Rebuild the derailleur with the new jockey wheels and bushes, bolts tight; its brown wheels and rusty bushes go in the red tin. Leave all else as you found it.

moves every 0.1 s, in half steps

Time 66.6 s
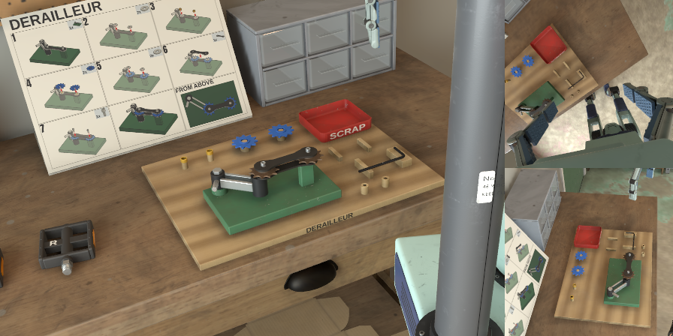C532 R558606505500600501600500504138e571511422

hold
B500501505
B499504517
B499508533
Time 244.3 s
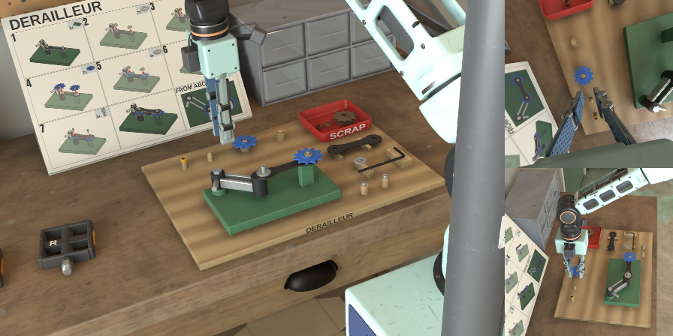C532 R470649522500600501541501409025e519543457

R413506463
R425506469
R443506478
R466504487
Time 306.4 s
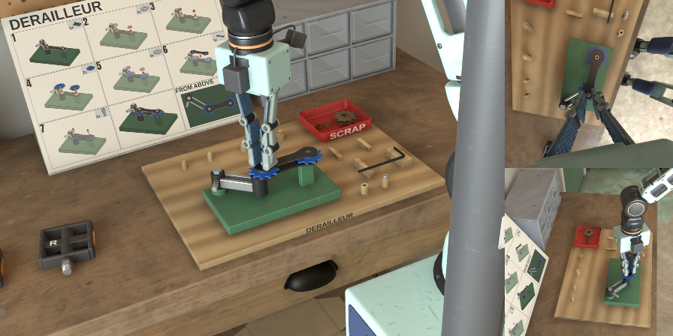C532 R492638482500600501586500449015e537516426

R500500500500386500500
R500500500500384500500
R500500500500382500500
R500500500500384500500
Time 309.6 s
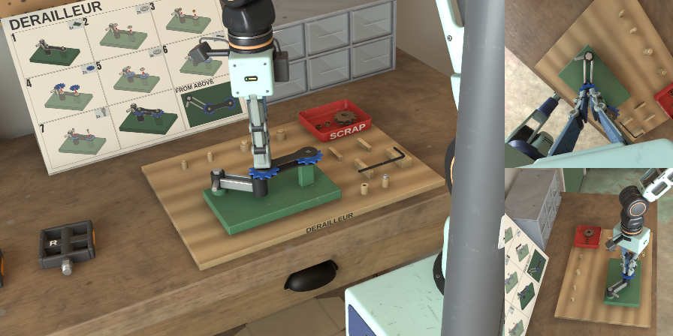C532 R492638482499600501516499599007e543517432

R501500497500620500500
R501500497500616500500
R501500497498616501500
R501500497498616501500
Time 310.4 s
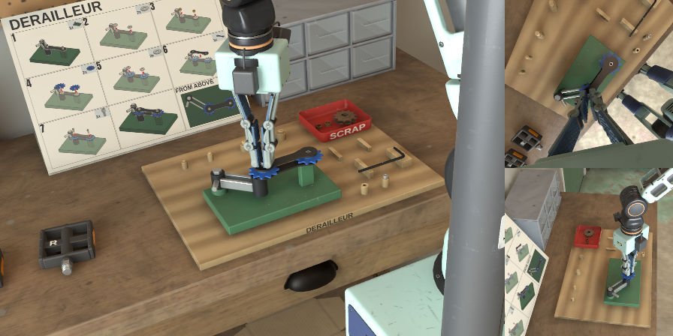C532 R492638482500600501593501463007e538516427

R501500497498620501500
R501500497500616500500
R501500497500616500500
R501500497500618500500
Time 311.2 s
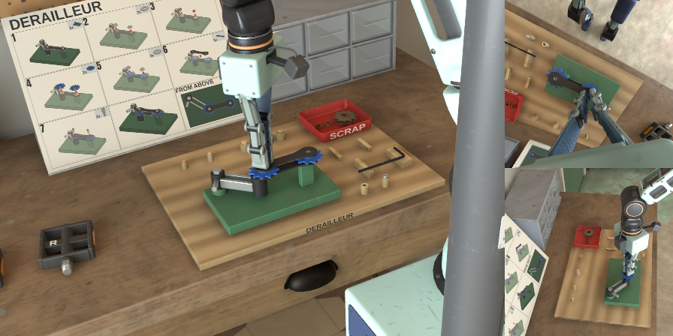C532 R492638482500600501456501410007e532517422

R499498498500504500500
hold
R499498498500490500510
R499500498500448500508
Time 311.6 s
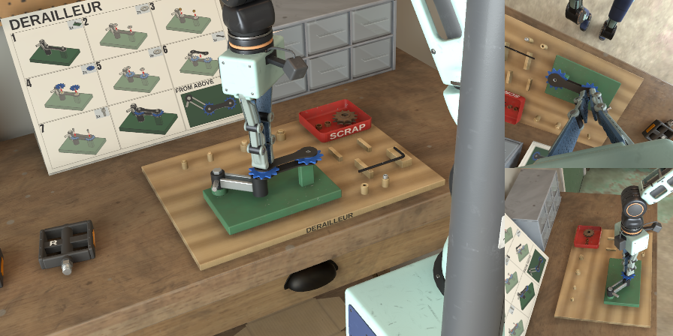C532 R492638482500600501457501410007e533517422

R499500498498406501500
R501500502500388500500
R501500502500384500500
R500500500500382500500
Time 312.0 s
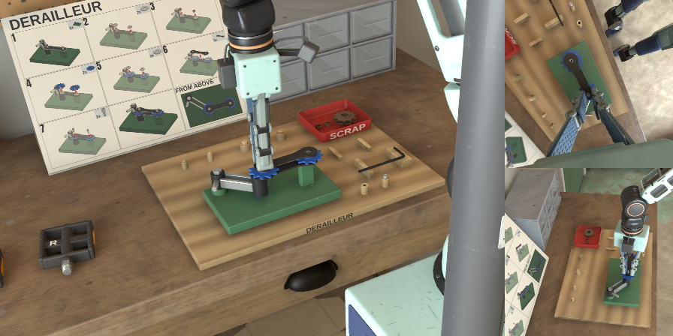C532 R492638482500600501534501406015e535516425

R501500502500384500500
R500500500500382500500
R500500500500382500500
R500500500500384500500
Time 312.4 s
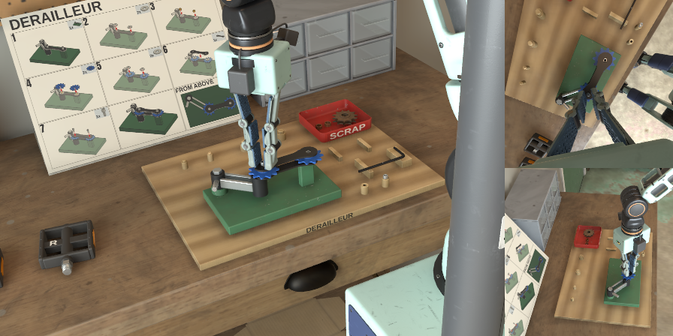C532 R492638482500600501594501467015e538516427

R500500500500380500500
R500500500500384500500
R500500500500384500500
R500500500500382500500
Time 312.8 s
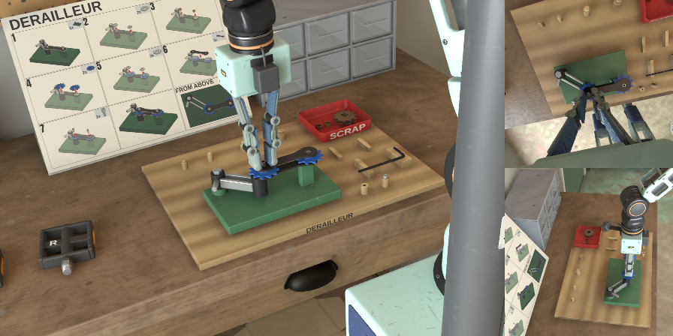C532 R492638482499600501584500554015e541516429

R500502500500382500500
R500502500499382498500
R500500500499384498500
R500500500500382500500
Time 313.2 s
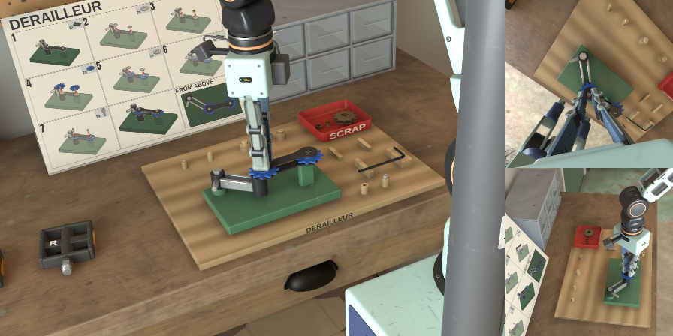C532 R492638482500600501510499599015e543517432

R500500500500384500500
R500500500500382500500
R500500500500384500500
R502500499500384500500
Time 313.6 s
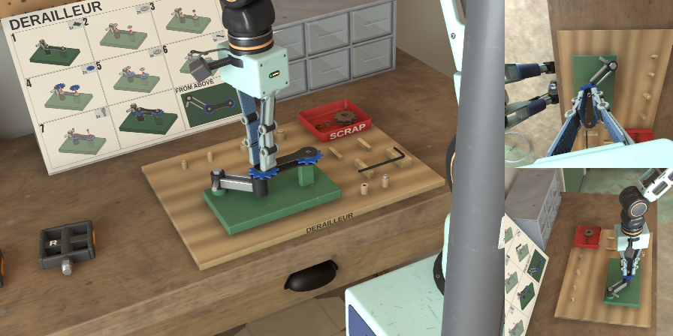C532 R492638482500600501429499570015e546517434

R500500500500382500500
R500500500500382500500
R500500500500390500485
R500500500500432500500
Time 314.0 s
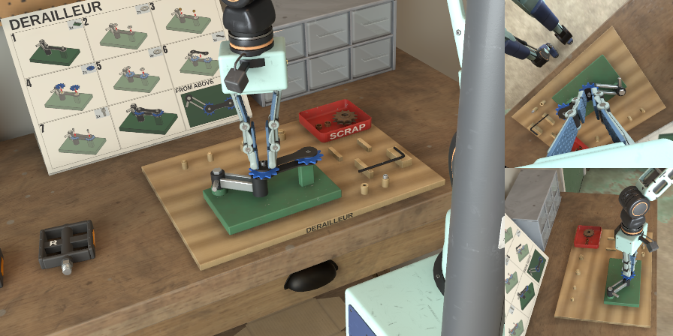C532 R492638482500600501400500491013e550518437

R500500500500476500500
hold
R501500502500510500500
R501500502500550500500
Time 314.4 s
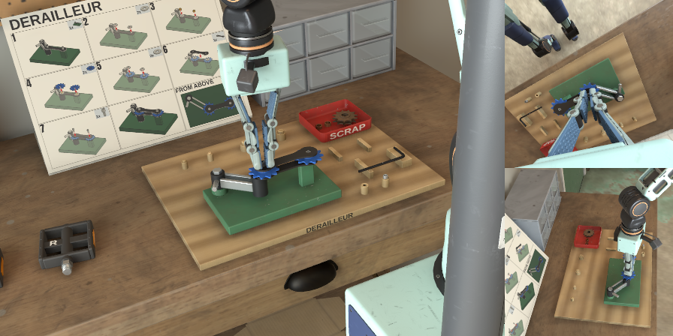C532 R492638482500600501401500483007e550518438

R500500500500594500500
R500500500500614500500
R501500502500616500500
R503500501500616500500
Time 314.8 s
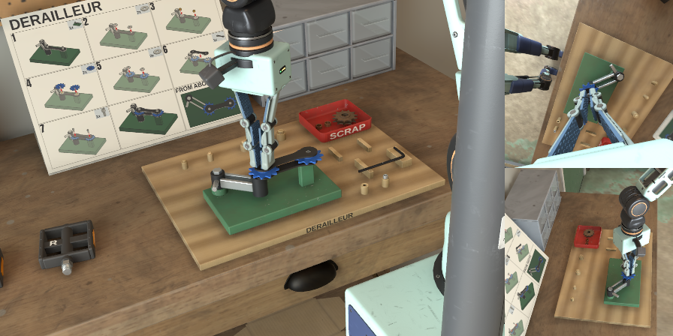C532 R492638482499600501418499558007e547517435

R503500501499618498500
R502500499499618498500
R504500499500618500500
R504500499500618500500
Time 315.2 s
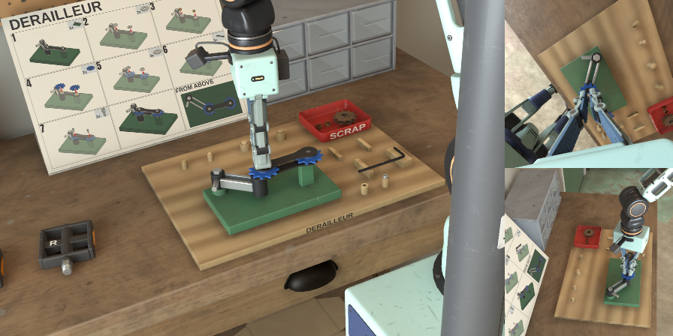C532 R492638482499600501495499600007e544517432

R504500499499616498500
R503500497497618499500
R503500497498616501500
R503500497499618498500
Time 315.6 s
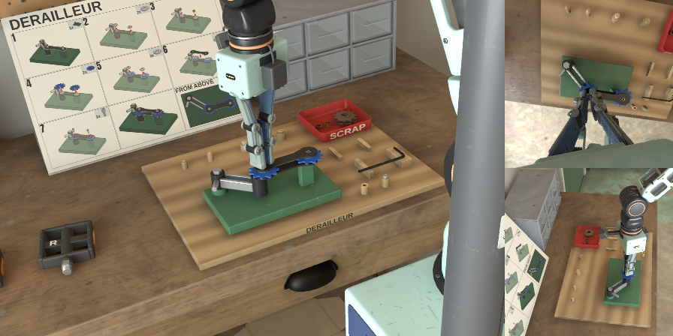C532 R492638482499600501575500567007e541516429

R503500497499618498500
R502500495498618501500
R502500495498616501500
R501500496499616498500
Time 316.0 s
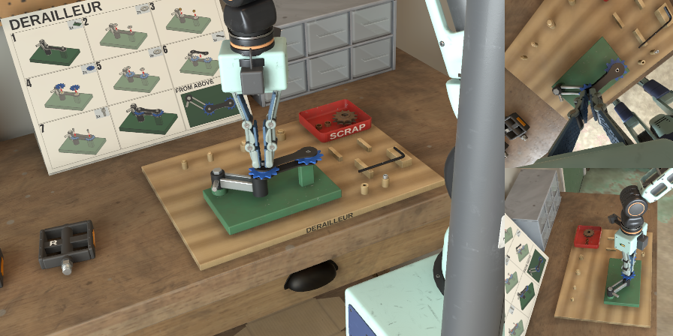C532 R492638482499600501599501484007e538516427

R501500496499618498500
R501500496498618501500
R499500496498616501500
R499500496500616500500
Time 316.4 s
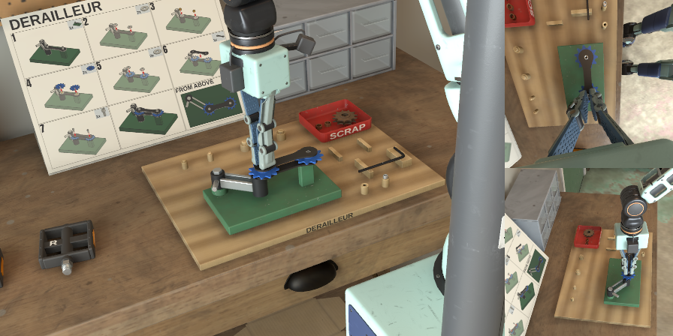C532 R492639482499600500549501413007e535517425

R499500496500618500500
R499500496500616500500
R497500499500608500500
R497500499500566500500
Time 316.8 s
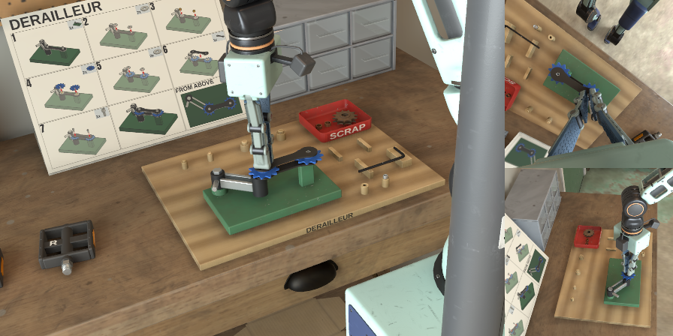C532 R492639482500600501464501407006e532517422

R497500499500524500500
hold
hold
R497500499500448500510
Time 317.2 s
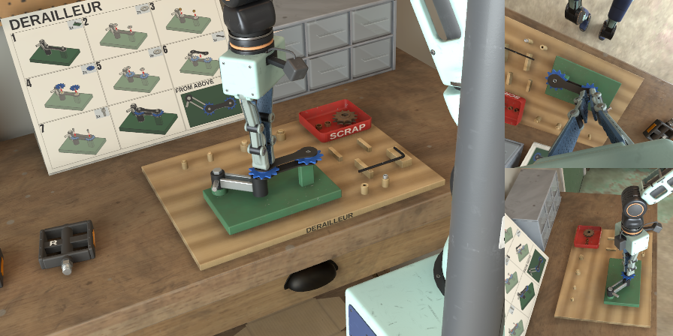C532 R492639482500600501454501411006e532517422

R497500499500398500508
R499500498498382501500
R501502502498382501500
R501500502500380500500
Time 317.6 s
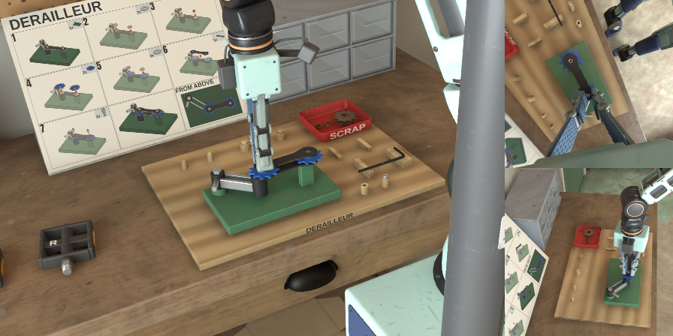C532 R492639482500600500534500406015e535517425

R500498500500382500500
R499498498500380500500
R500500500500384500500
R500502500500386500500
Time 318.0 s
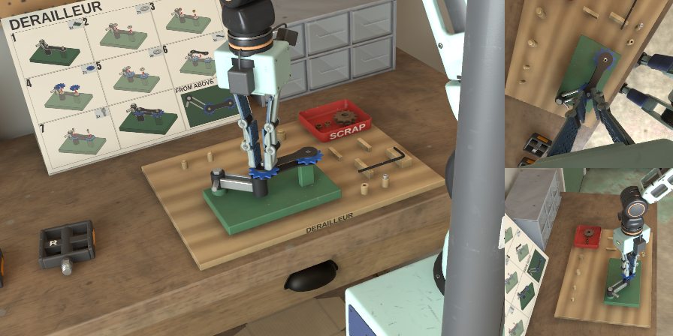C532 R492638482500600501595500468015e537516427

R500500500500384500500
R500500500498384501500
R501500502498382501500
R501500502500382500500
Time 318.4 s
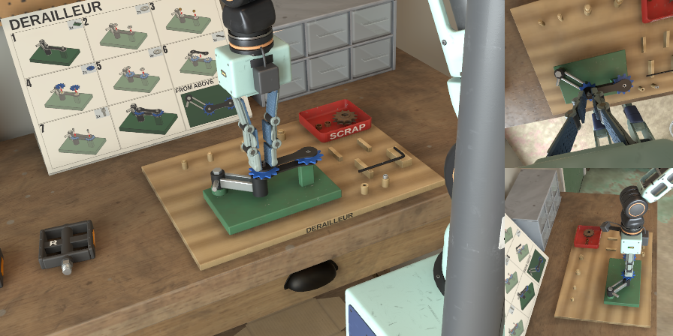C532 R492639482500600500584500555015e540517429

R500500500500384500500
R499500498500384500500
R500500500500386500500
R500500500500386500500
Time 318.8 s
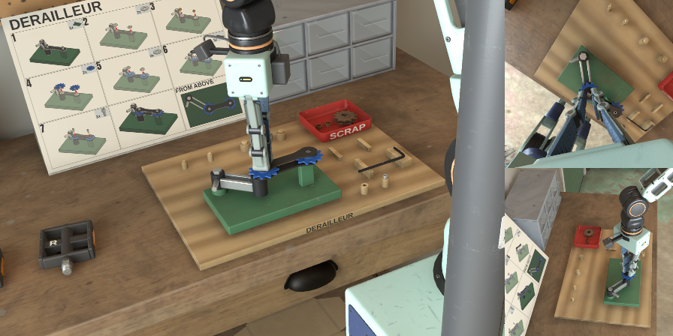C532 R492638482500600500511500599015e543517431

R500500500500382500500
R500500500500380500500
R500500500500384500500e519504519
R500500500500386500500
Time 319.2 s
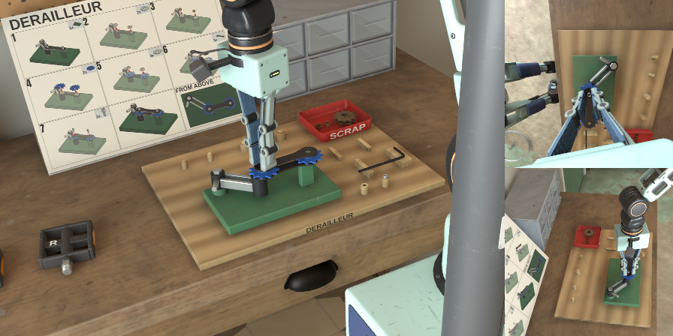C532 R492638482500600501428500569015e546517435

R500500500500386500500
R500500500500384500500
R500500500500390500485
R500500500500434500500
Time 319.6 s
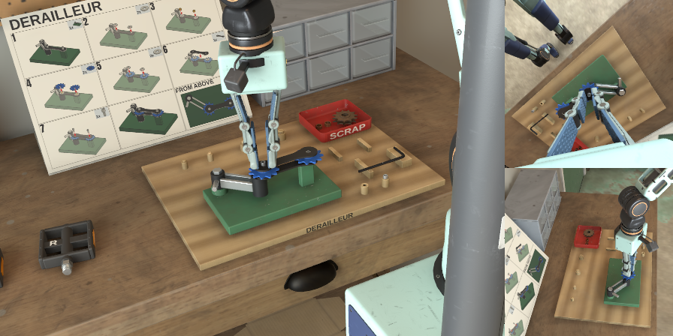C532 R492638482500600501400500491014e550518438

R500500500500476500500
hold
hold
hold
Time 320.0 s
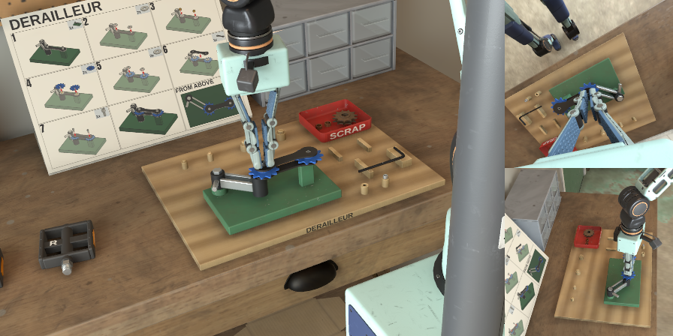C532 R492638482500600501402500480007e551518439

R500500500500510500500
R500500500498550501500
R500500500500594500500
R500500500500614500500
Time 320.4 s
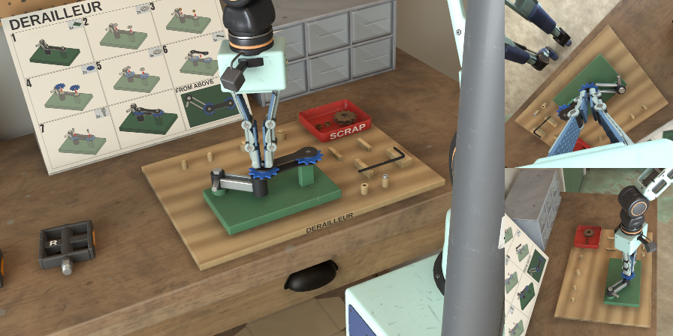C532 R492638482499600500402499518007e549518437

R502500499500616500500
R502500499500618500500
R502500499499618498500
R502500499499616498500
